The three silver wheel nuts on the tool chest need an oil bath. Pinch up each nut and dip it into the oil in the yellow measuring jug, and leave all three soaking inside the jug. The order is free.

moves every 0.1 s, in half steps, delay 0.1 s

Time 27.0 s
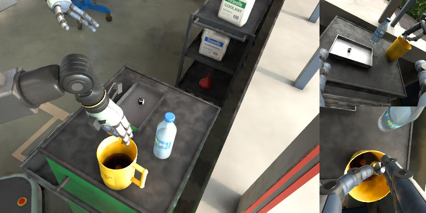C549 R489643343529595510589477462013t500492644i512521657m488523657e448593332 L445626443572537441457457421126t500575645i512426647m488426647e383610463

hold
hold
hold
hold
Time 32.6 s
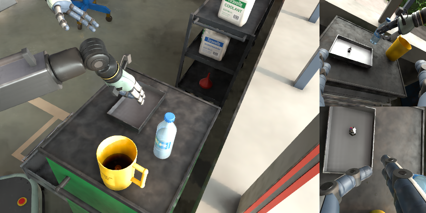C549 R497652389539587530589472464014t500490642i512521657m488522657e450604361 L445626443572537441457457421126t500575645i512426647m488426647e383610463

R515578605510498493500
R514578601510498493500
R513578590509498495500
R511576573507498496500
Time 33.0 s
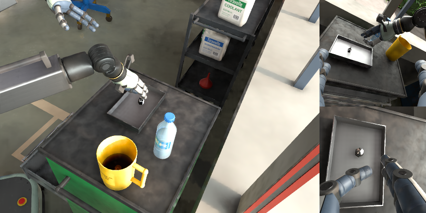C549 R499664406542584535589471464014t500490642i512521657m488522657e452616373 L445626443572537441457457421126t500575645i512426647m488426647e383610463

R506570551
R503560528
R501540511
hold
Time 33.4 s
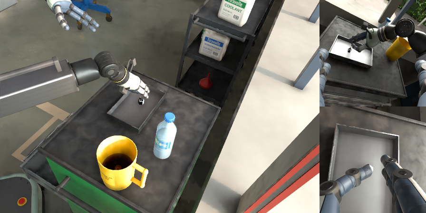C549 R501675416543582538588471464014t500490642i512521657m488522657e453627381 L445626443572537441457457421126t500575645i512426647m488426647e383610463

hold
hold
hold
hold
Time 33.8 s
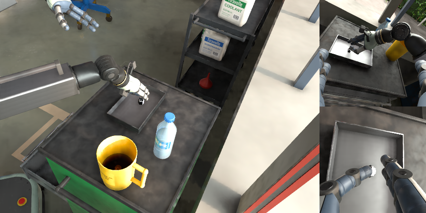C549 R501678416543582538588470464014t500490642i512521657m488522657e453629381 L445626443572537441457457421126t500575645i512426647m488426647e383610463

hold
hold
hold
Rt500496500
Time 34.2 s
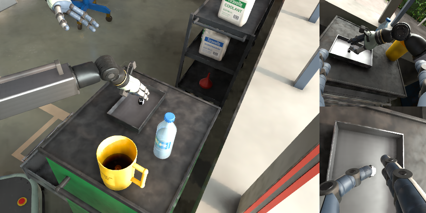C549 R501678416543582538588470464014t500490642i512521657m488522657e453629381 L445626443572537441457457421126t500575645i512426647m488426647e383610463

Rt500493500
Rt500493500
Rt500493500
hold
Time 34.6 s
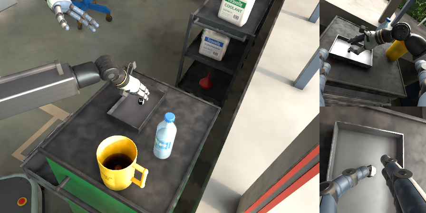C549 R501678416543582538588470464020t500485642i512521657m488522657e453629381 L445626443572537441457457421126t500575645i512426647m488426647e383610463

hold
Rt500498500
hold
Rt500498501
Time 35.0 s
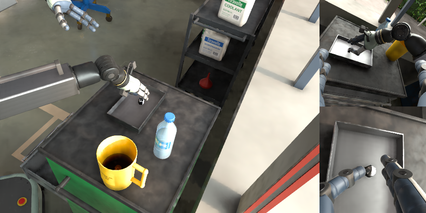C549 R501678416543582538588470464024t500480642i512521657m488522657e453629381 L445626443572537441457457421126t500575645i512426647m488426647e383610463

hold
Rt500498501
Rt500498501
hold
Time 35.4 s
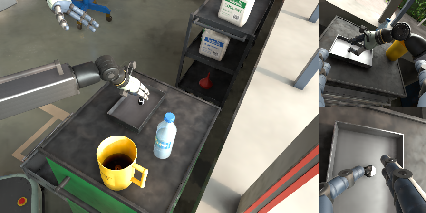C549 R501678416543582538588470464026t500478643i512521657m488522657e453629381 L445626443572537441457457421126t500575645i512426647m488426647e383610463

Rt500499501
R499502498
R496514497
R494530497
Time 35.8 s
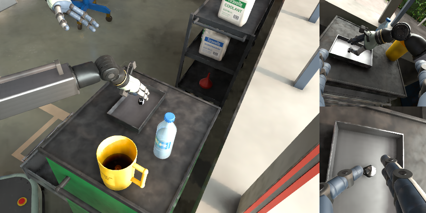C549 R501678416543582538588470464028t500477644i512521657m488522657e453629381 L445626443572537441457457421126t500575645i512426647m488426647e383610463

R494538497
R496538497
hold
R499514498
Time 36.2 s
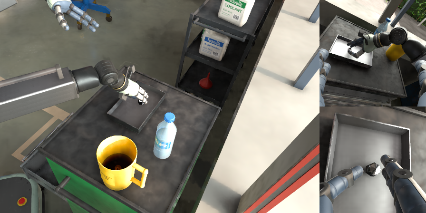C549 R500683416543582538588470464028t500477644i512521657m488522657e452634380 L445626443572537441457457421126t500575645i512426647m488426647e383610463

hold
hold
hold
Rt500509500
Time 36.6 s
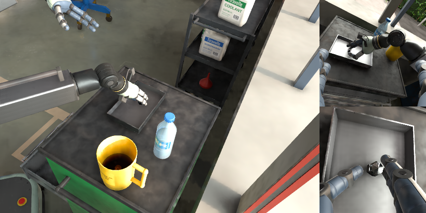C549 R500685416543582538588470464028t500477644i512521657m488522657e452635380 L445626443572537441457457421126t500575645i512426647m488426647e383610463

Rt500508501
Rt500508501
Rt500509499
Rt500511498
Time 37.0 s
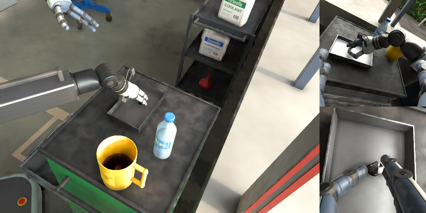C549 R500685416543582538588470464020t500484645i512521657m488522657e452635380 L445626443572537441457457421126t500575645i512426647m488426647e383610463

Rt500510497
Rt500511495
Rt500511495
Rt500511495i501497500
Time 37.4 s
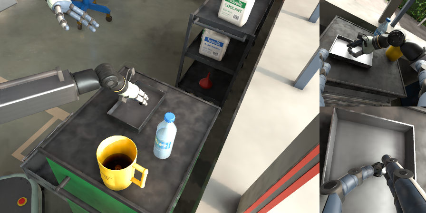C549 R500685416543582538588470464012t500494643i512523658m488524657e452635380 L445626443572537441457457421126t500575645i512426647m488426647e383610463

Rt500509495i501496500m499496500
Rt500507496i502493499m498494499
Rt500504497i503492499m498492499
Rt500501498i503493499m497491499
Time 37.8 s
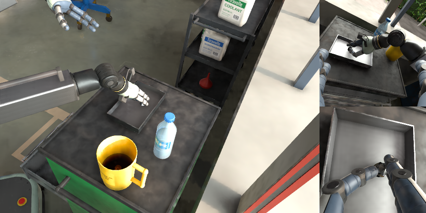C549 R500685416543582538588470464011t500499641i512525658m488528658e452635380 L445626443572537441457457421126t500575645i512426647m488426647e383610463

hold
R499494498
R499474498
R498450496
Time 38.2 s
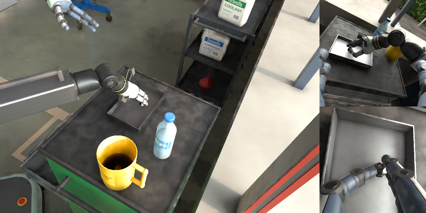C549 R500685416543582538588470464010t500497640i512522657m488526657e452635380 L445626443572537441457457421126t500575645i512426647m488426647e383610463

R497422486500498500500
R494404467498498501500
R491394439495496503500
R487394414493496504500
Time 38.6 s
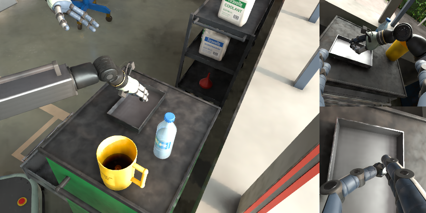C549 R500676414543582538589470464010t500497640i512522657m488526657e452627379 L445626443572537441457457421126t500575645i512426647m488426647e383610463

R485394397492496506500
R481396390490496507500
R482402383489494508500
R479410378489492508500
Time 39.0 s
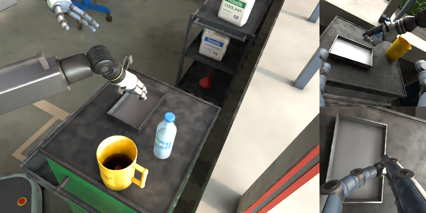C549 R498659400540585536590471467010t500497640i512522657m488526657e451612368 L445626443572537441457457421126t500575645i512426647m488426647e383610463

R479424369487492509500
R478436363483492511500
R478452358481490512500
R477464356480490513500
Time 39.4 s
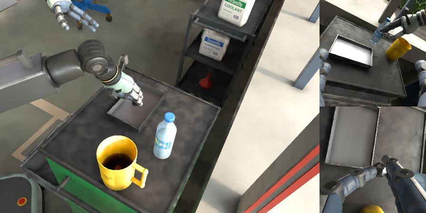C549 R494647380534589531593474473010t500497640i512522657m488526657e450600353 L445626443572537441457457421126t500575645i512426647m488426647e383610463

R476478355478488514500
R477488356479488516500
R480496366479488516500
R483498380481490512500
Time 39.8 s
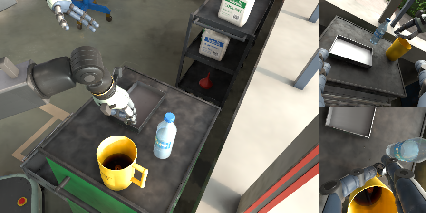C549 R490643358526594523596478481010t500497640i512522657m488526657e451594338 L445626443572537441457457421126t500575645i512426647m488426647e383610463

R485500402485492510500
R488500425489494508500
R491500453492496506500
hold
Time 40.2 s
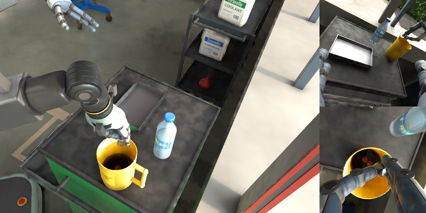C549 R488643341520597516598482488010t500497640i512522657m488526657e452592328 L445626443572537441457457421126t500575645i512426647m488426647e383610463

hold
hold
hold
hold
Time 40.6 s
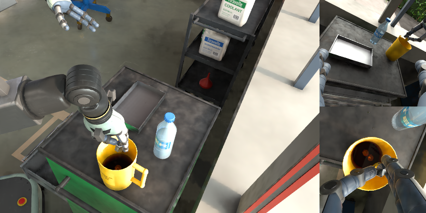C549 R487643338518597514598483489010t500497640i512522657m488526657e453592326 L445626443572537441457457421126t500575645i512426647m488426647e383610463

R504524500497500504500
R509552500496500509500
R514578502496502513500
R516590501495502516500
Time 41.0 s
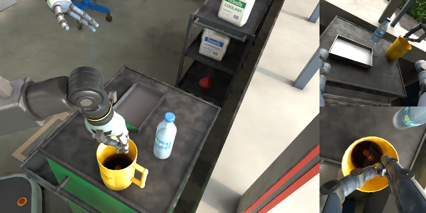C549 R487646338516598514598485489010t500497640i512522657m488526657e454595327 L445626443572537441457457421126t500575645i512426647m488426647e383610463

R514594502
R509594500498500510500
R504590500
R500586500
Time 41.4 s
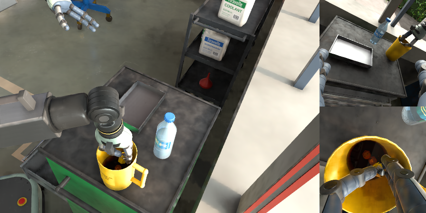C549 R490661338509599511599492489010t500497640i512522657m488526657e460606328 L445626443572537441457457421126t500575645i512426647m488426647e383610463

R500576500
R500562500
R500540500
hold
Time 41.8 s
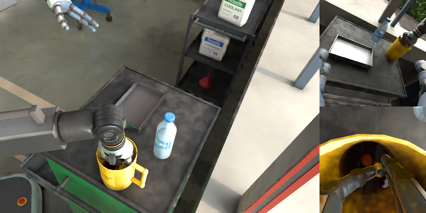C549 R490673338508599512599493489010t500497640i512522657m488526657e461617328 L445626443572537441457457421126t500575645i512426647m488426647e383610463

hold
hold
hold
Rt500494503i500499500m500499500
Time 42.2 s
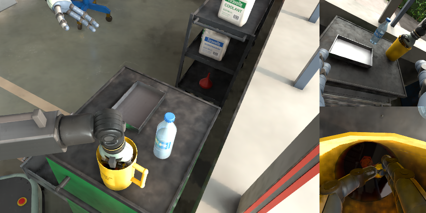C549 R490676338508599512599493489010t500497640i512522657m488526657e460619328 L445626443572537441457457421126t500575645i512426647m488426647e383610463

Rt500492503i500499500m500499500
Rt500491503i500501500m500499500
Rt500494501i500501500m500501500
Rt500499499m500501500
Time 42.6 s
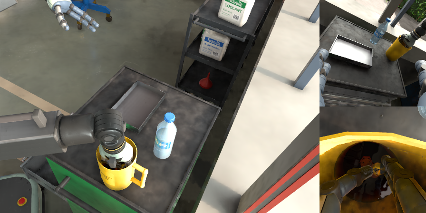C549 R490676338508599512599493489015t500491643i512521657m488525657e460619328 L445626443572537441457457421126t500575645i512426647m488426647e383610463

Rt500502498
Rt500505497
Rt500506496
Rt500507496
